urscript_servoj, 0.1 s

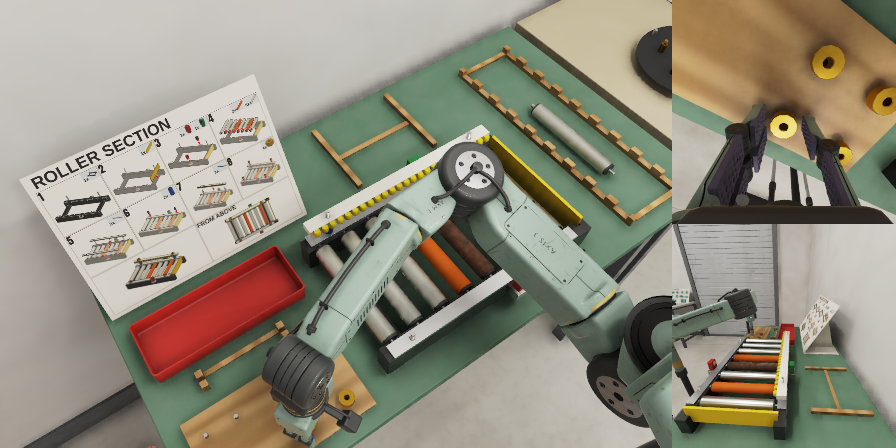R joints -4 107 -89 108 107 -86 82, 463 408 882, 0 0 -100, 51 -86 0, 38. Torso joints 618. Base. Camera 236 486 1815, 46 -29 -84, -55 -84 -2
servoj([-0.0764, 1.8761, -1.5530, 1.8861, 1.8639, -1.4923, 1.4227])
rq_move(175)
set_torso([0.618])
set_base([0.000, 0.000, 0.0000])

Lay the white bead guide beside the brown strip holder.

servoj([-0.0754, 1.8829, -1.5426, 1.8823, 1.8734, -1.5008, 1.4291])
rq_move(176)
set_base([0.000, 0.000, -0.0001])
